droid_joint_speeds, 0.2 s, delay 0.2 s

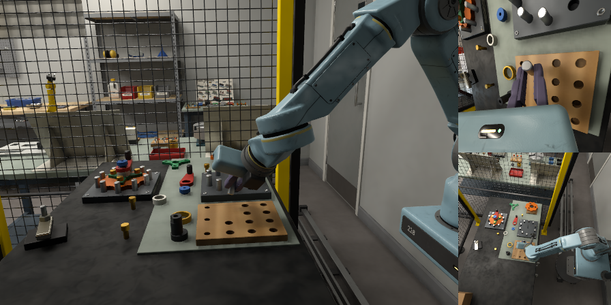R joints -22 36 -6 98 -71 56 -49, 638 46 68, 38 -59 -72, -92 -15 -36, 13. Torso joints 588. Base. Camera 685 692 318, -5 -96 -27, -100 6 -3

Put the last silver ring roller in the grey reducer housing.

[-0.03, -0.06, -0.11, 0.22, -0.26, -0.11, -0.05, 1.00, 0.000, 0.000, 0.000, 0.00]
